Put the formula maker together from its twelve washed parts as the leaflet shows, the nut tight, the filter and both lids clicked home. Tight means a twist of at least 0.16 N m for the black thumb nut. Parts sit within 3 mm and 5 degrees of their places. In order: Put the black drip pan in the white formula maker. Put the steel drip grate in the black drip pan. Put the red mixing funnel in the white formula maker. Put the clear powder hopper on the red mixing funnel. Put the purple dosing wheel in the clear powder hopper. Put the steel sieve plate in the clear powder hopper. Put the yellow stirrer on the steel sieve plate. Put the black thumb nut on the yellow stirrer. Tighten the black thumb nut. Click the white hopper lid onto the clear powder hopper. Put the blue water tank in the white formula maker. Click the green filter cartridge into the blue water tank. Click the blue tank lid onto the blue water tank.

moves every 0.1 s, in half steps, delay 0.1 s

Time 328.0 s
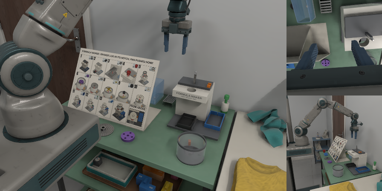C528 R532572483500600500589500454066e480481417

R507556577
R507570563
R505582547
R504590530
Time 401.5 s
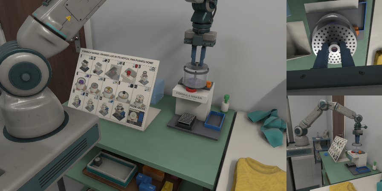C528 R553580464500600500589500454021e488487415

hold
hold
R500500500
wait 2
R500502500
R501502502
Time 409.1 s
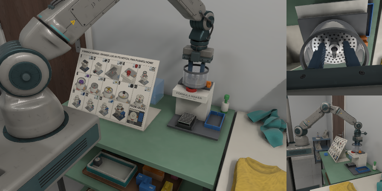C528 R552594464500600500589500454034e492492417

R493416508500498500505
R479424533
R460446558498494501500
R446468574498492501500
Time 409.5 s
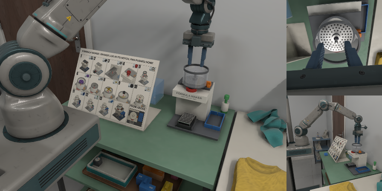C528 R551579467500600501589500455039e487486416

R440482577498492501500
R438494573500492500500
R437504574500492500503
R434510573500490500500
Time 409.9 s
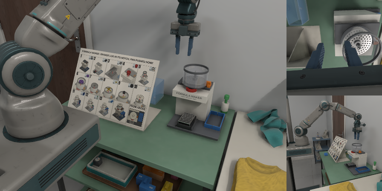C528 R539574482500600500592500460039e481486423

R430512571500490500496
R429512569500490500500
R429514567500492500500
R429518567500492500500
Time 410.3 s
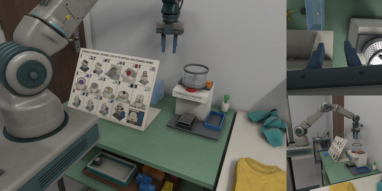C528 R525576497500600499594500467038e476488431

R427522564500490500500
R425524560500490500500
R424526558502490499500
R424532554503490501500
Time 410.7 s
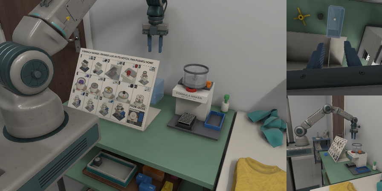C528 R510580510500600499596500473038e471491438

R425538551501490502500
R429546547500490500500
R432556543500490500500
R437564539500492500500
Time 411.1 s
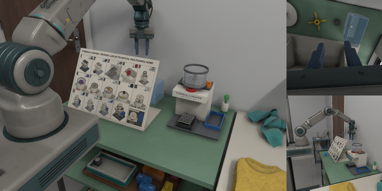C528 R495588521500600500598500480038e465496446

R445574532500494500500
R459584525500496500500
R472592516
R484596508
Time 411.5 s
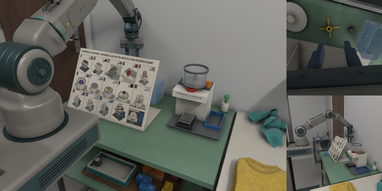C528 R484603528500600499599500484038e461504453

R488596504
R492586502
R496572500
R497552499
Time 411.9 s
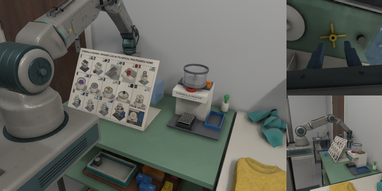C528 R481624529500600499599500484038e461518459

R499536498
R499518498
hold
hold
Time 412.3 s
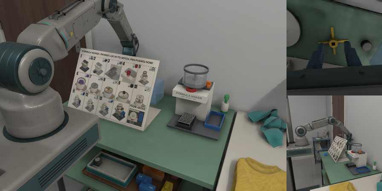C528 R481631529500600499599500484038e462521460

R500500500
R500502500500500500503
R500508496
R498514492502498499495
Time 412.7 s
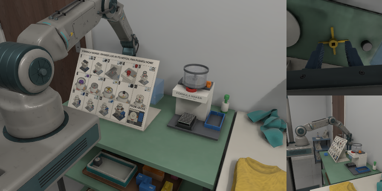C528 R480631529500600499599500485041e462521460

R496524488
R495530489
R495536489
R496536493
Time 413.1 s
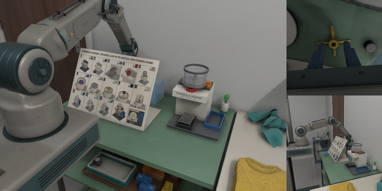C528 R480636527500600500599500485036e462521461

R498532496
R500526500500500500503
R500520500
R499512498500500500495
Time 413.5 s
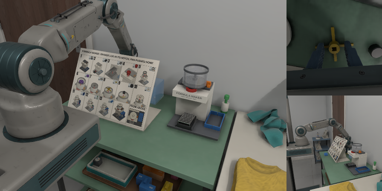C528 R479643526500600500599500485039e462526462

R499506498
R501502497
R502502499500500500495
hold
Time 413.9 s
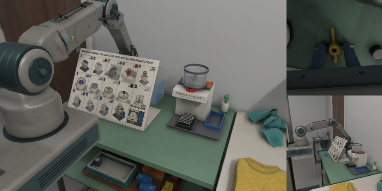C528 R479643526500600500599500485029e462527462

R500502500500500500495
hold
R500502500500500500495
hold
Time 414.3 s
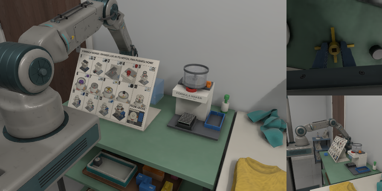C528 R479643526500600500599500485021e462527462

R500502500500500500495
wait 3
R504482503
R505458506
R508426512500502500500
R506406513
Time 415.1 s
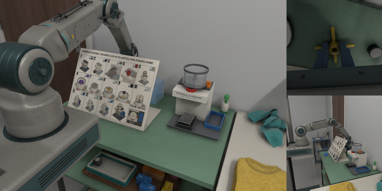C528 R480640526500600500599500485021e462524461

R509398509500502500500
R510400502500502500500
R514402497500504500500
R520402495500506500500
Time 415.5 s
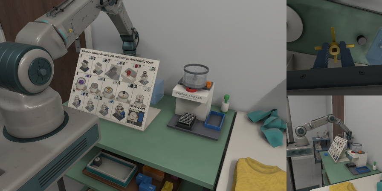C528 R482620528500600500599500484021e461513457

R528406488500506500500
R537410479498508501500
R547418470498508501500
R558424464500510500500
